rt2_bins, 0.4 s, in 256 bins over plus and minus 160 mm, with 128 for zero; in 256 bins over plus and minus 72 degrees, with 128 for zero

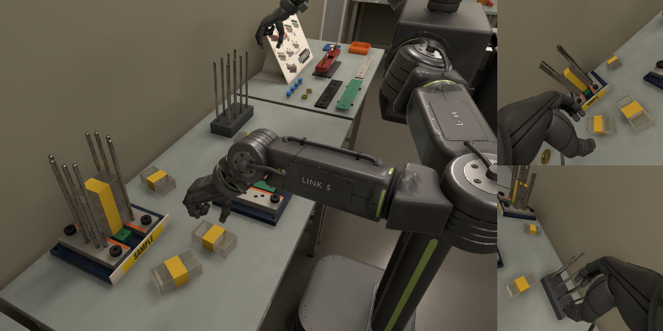R 507 -166 333, 0 0 -100, 92 40 0, 38, tips 13 14 104, 20 65 106, 5 65 105, -8 34 55, -18 32 50. L 362 494 216, 0 1 -100, -100 -6 0, 38, tips 13 -14 104, 20 -64 105, 5 -64 105, -8 -34 56, -18 -33 50. Base. Camera 103 882 691, 33 -72 -61, -91 -42 1

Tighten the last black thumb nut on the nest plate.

0 128 128 128 128 128 128 135 128 128 128 128 128 128 128 128 128 128 128 128 128 128 128 142 74 120 128 127 147 136 128 128 128 128 128 128 128 128 128 128 128 128 128 128 128 128 128 128
